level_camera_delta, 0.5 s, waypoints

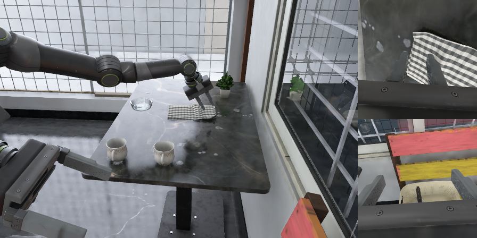R -123 298 313, 92 38 -6, -6 0 -100, 110. L 123 526 1118, 44 88 19, -88 47 -11, 30. Camera 1288, 0 47 88, 100 -1 0

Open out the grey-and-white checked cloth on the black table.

R500500500 L453489532469445504500
